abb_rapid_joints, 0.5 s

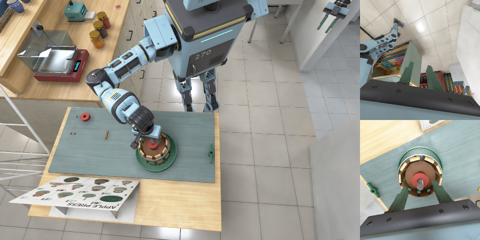R joints 77 81 -53 107 89 -101 -116, 389 -476 199, 1 0 -100, -62 -78 0, 62. L joints 60 118 -61 85 139 -85 -101, 234 640 248, 20 -44 -88, 92 38 2, 34. Torso joints 492. Base. Camera 765 -473 1051, -43 16 -89, 44 90 -4
T_ROB_R: MoveAbsJ [77.3,80.8,-53.2,107.5,89.0,-101.2,-116.4], vmax, fine, tool0;
T_ROB_R: g_MoveTo 62.4;
T_ROB_L: MoveAbsJ [59.9,118.0,-60.8,85.2,139.0,-84.6,-100.6], vmax, fine, tool0;
T_ROB_L: g_MoveTo 33.8;
Set_torso [492.5];
Set_base [0.0,0.0,0.0];

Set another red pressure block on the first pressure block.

T_ROB_R: MoveAbsJ [79.4,95.7,-52.7,111.3,96.6,-101.0,-111.5], vmax, fine, tool0;
T_ROB_L: MoveAbsJ [59.9,118.0,-60.8,85.2,139.0,-84.6,-100.7], vmax, fine, tool0;
